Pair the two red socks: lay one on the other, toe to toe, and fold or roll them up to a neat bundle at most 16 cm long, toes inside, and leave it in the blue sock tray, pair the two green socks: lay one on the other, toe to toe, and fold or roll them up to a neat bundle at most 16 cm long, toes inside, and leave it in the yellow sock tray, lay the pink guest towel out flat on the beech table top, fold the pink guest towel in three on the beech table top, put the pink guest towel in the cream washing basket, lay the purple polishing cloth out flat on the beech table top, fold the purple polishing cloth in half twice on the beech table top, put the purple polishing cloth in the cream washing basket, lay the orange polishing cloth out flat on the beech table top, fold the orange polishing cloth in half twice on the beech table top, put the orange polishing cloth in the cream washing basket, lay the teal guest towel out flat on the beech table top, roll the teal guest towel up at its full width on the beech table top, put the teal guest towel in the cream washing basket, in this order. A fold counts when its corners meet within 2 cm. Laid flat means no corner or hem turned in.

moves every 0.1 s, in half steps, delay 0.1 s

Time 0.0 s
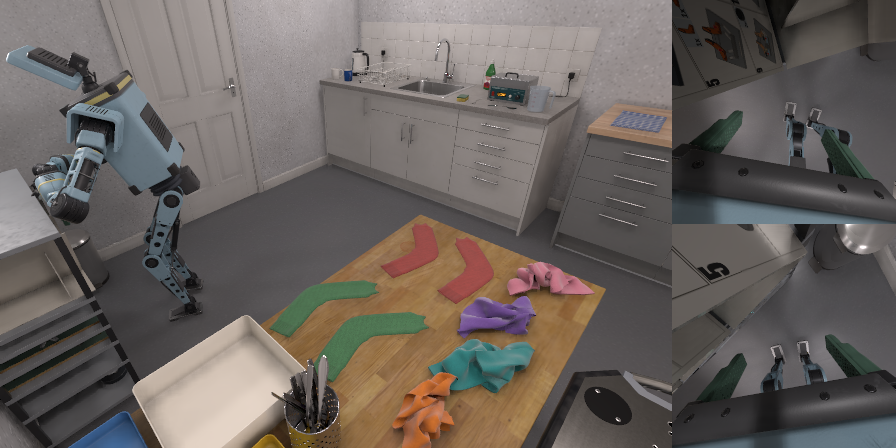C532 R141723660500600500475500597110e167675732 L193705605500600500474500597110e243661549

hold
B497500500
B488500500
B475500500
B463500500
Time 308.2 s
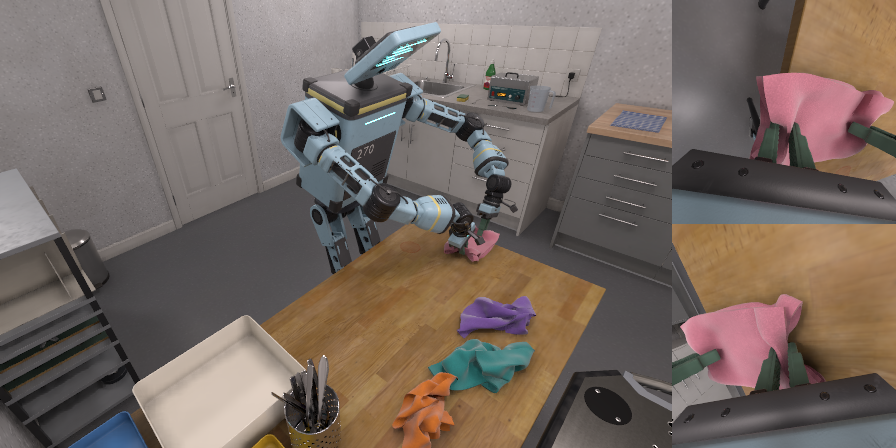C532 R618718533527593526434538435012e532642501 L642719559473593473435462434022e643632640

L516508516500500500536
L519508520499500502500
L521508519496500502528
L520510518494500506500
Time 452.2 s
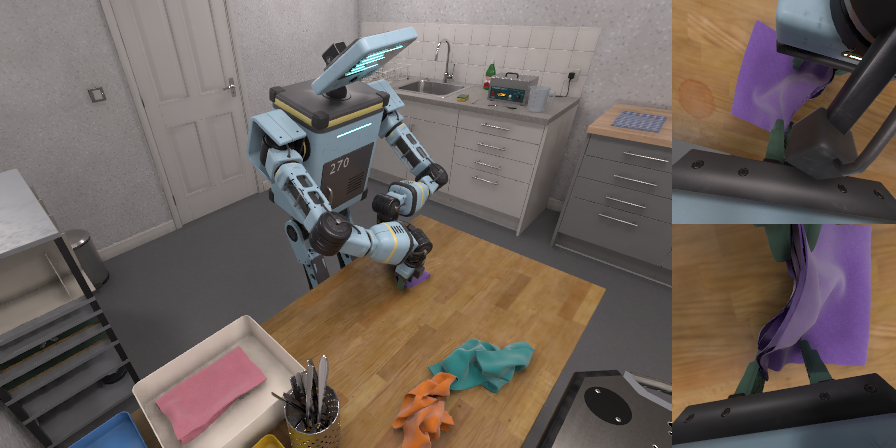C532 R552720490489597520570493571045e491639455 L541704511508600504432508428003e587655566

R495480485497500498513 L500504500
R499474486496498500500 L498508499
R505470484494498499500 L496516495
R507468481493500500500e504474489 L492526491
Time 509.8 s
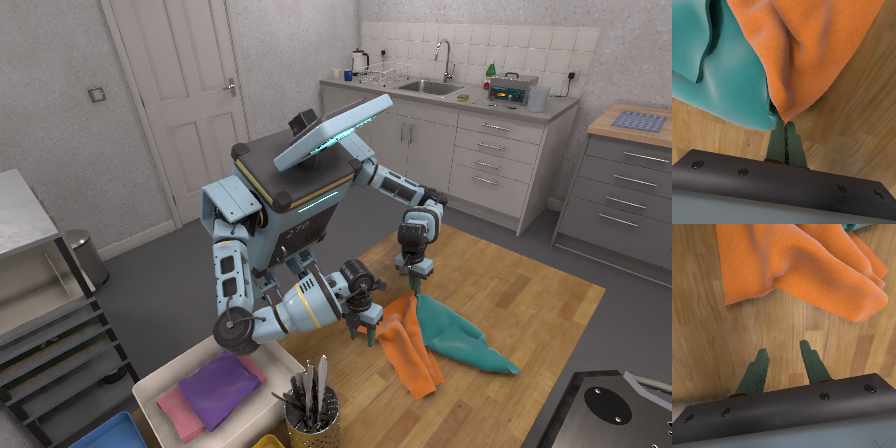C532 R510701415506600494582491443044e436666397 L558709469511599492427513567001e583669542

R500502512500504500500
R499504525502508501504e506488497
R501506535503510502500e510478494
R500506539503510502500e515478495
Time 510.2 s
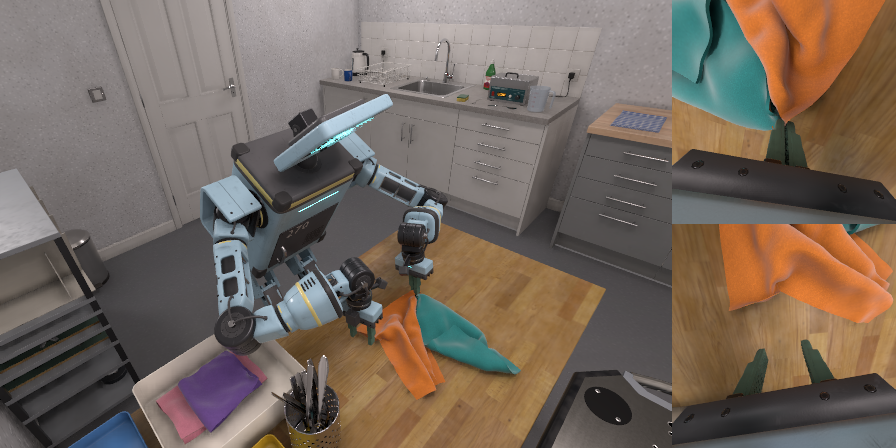C532 R510701418506600494579492440048e437666397 L558709469511599492427514567001e583669542

R499510546503510502497e517484498
R500512551503510502500e521488500
R500516551502510501500
R500524551502510501503
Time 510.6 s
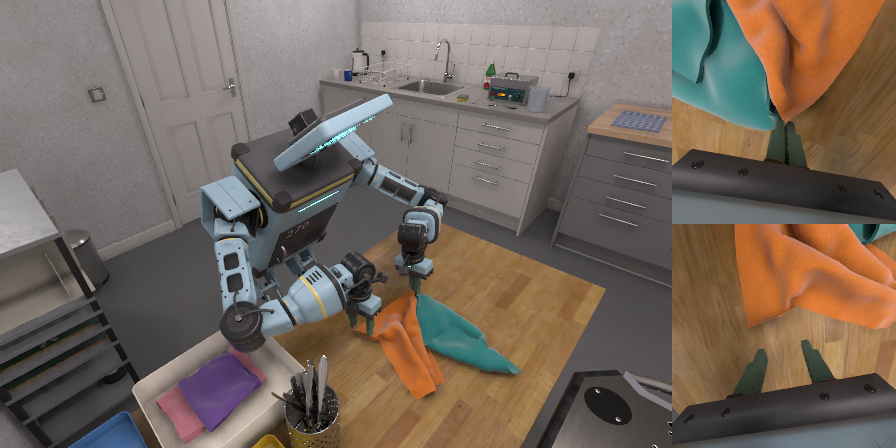C532 R511704428504600496575494434048e440662396 L558709469511599492427514567001e583669542

R502526548503510502500
R503526543503510502500
R503526539503510502496
R503526534503510502500
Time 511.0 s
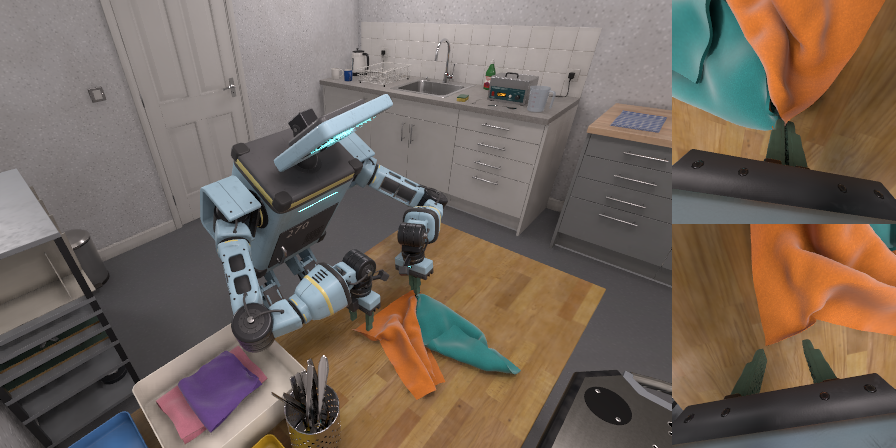C532 R511709438502600497570496428051e445666399 L558709469511599492427514567001e583669542

R506524526502510501500
R502524520502508501500
R502514513
R501504503500502500500
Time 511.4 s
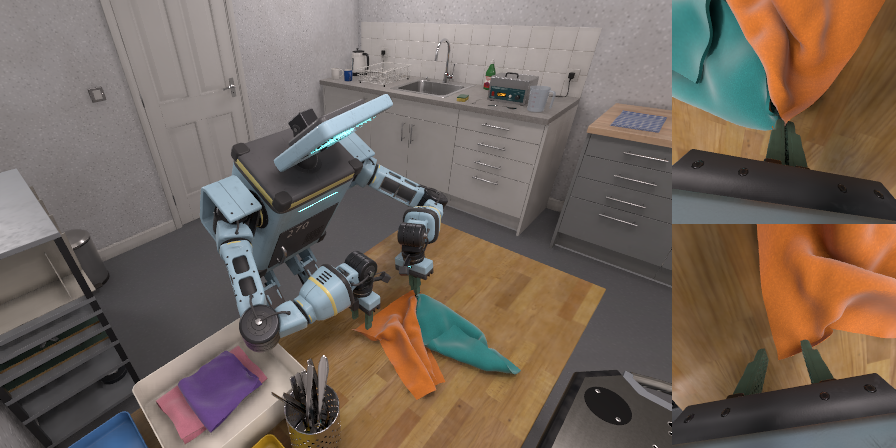C532 R512714444501600499565498424047e447671402 L558709469511599492427514567001e583669542

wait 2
R500500500
hold
R500506500
R501516503
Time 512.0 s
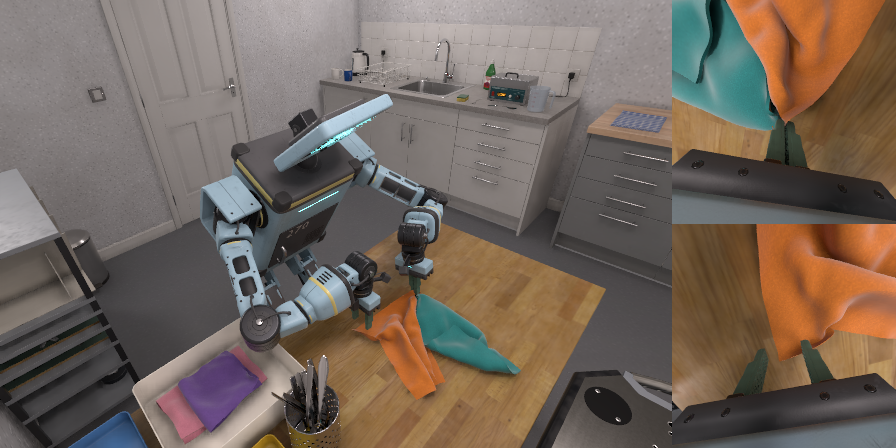C532 R512714444501600499564498424047e448671402 L558709469511599492427514567001e583669542

R501524503
R501526503
R502524501
R502518501
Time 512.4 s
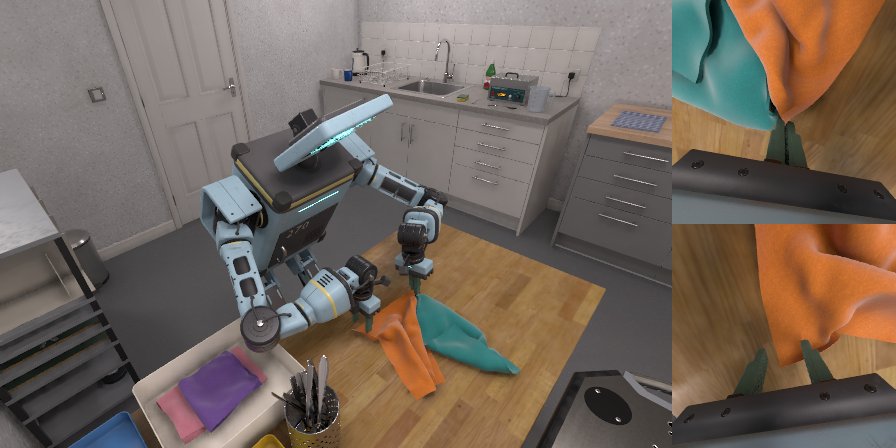C532 R512719444501600499564498423047e447673403 L558709469511599492427514567001e583669542

R502512501
R502510501
R502508501
hold
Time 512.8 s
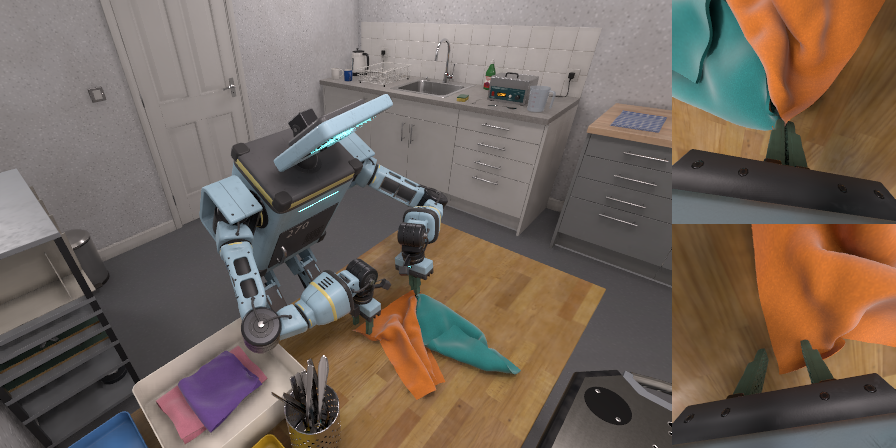C532 R512722444501600499564498424047e447674404 L558709469511599492427514567001e583669542

R502502501502500501493
R504502498
R506504494500500500487
R504504493
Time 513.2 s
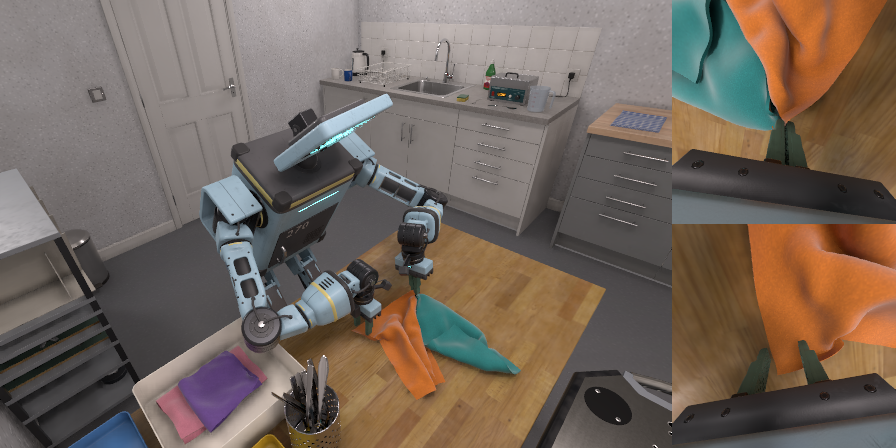C532 R513722444501600499564499423039e447674404 L558709469511599492427514567001e583669542

R504504493500500500490
R505502491502500501490
R506502494502500501494
R506502494
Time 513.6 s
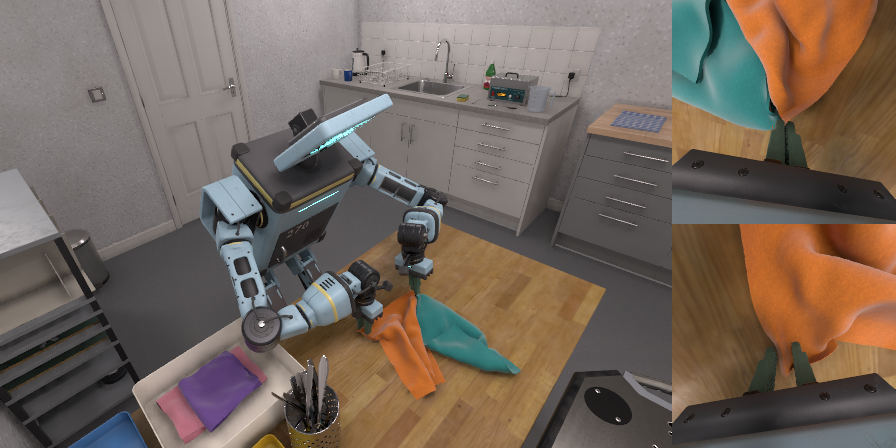C532 R514722443501600499564499424022e447674404 L558709469511599492427514567001e583669542

R506502494500500500490
R505504491
R504504493500500500494
R506504494
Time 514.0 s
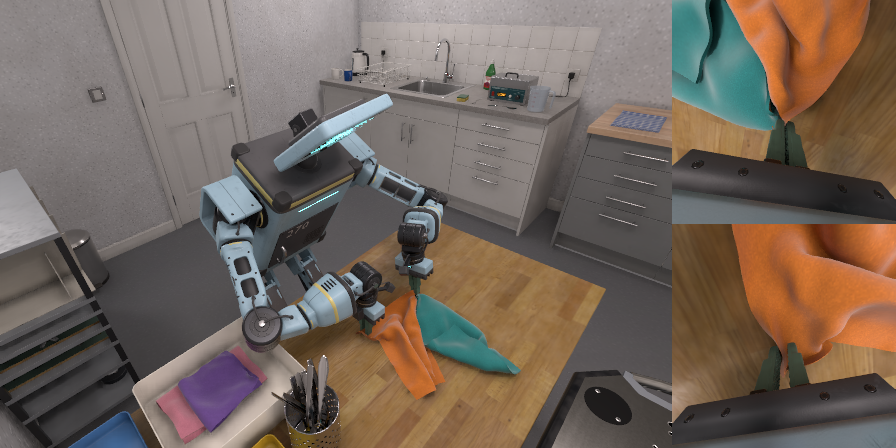C532 R515722442501600499564499423012e448674404 L558709469511599492427514567001e583669542

R505504496
hold
hold
R500504500500500500495
